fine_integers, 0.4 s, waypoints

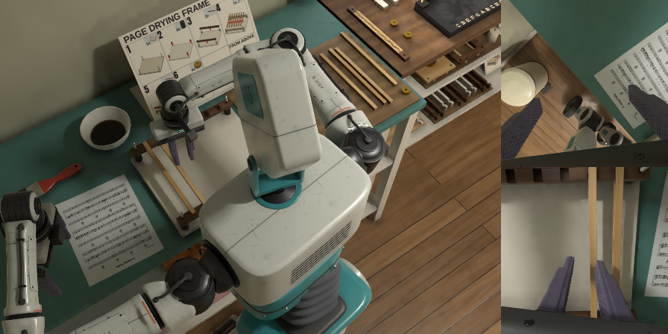R 451 -14 123, 0 0 -100, 29 96 0, 31. L 353 405 213, 0 0 -100, 77 -64 0, 128. Base. Camera -356 416 1438, 42 -35 -84, -66 -75 -2
45109,-1387,12345,4682,31059,44,3102,35298,40548,21341,28414,13356,2,12800,0,0,0

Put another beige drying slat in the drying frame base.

44600,-8503,13293,11264,29348,3,2790,35304,40543,21346,28416,13360,6,12800,0,2,2
